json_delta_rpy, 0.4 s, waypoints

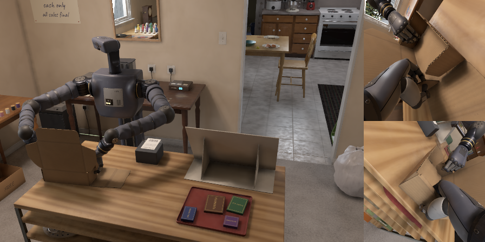R 622 -149 22, 24 6 -97, -9 99 4, 3, tips 16 42 122, 20 60 125, 4 60 125, -12 59 121, -27 59 109. L 647 88 34, 34 2 -94, -6 100 0, 0, tips 17 -35 107, 20 -49 105, 6 -49 65, -10 -42 56, -22 -42 51. Base. Camera 1845 807 945, -88 -20 -43, -21 98 -3

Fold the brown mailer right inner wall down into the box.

{"right": {"position": {"x": 1.1, "y": -1.0, "z": 0.6}, "rotation": {"roll": 0.1, "pitch": -16.9, "yaw": -0.3}, "grip": 0.00, "thumb": {"thumb_x": 3.4, "thumb_y": 24.3, "thumb_z": -12.2}, "index": {"index_x": -0.3, "index_y": -17.5, "index_z": -7.0}, "middle": {"middle_x": 1.0, "middle_y": -9.0, "middle_z": -4.1}, "ring": {"ring_x": 0.2, "ring_y": -3.8, "ring_z": -1.4}, "little": {"little_x": 0.3, "little_y": -0.9, "little_z": -0.2}}, "left": {"position": {"x": 0.7, "y": 1.4, "z": -7.8}, "rotation": {"roll": -0.1, "pitch": 0.6, "yaw": 0.1}, "thumb": {"thumb_x": 3.2, "thumb_y": -18.5, "thumb_z": -11.7}, "index": {"index_x": 2.8, "index_y": 13.5, "index_z": -9.8}, "middle": {"middle_x": 0.0, "middle_y": 1.7, "middle_z": 0.2}, "ring": {"ring_x": -0.5, "ring_y": 0.5, "ring_z": 0.7}, "little": {"little_x": 0.7, "little_y": 0.8, "little_z": 0.6}}}
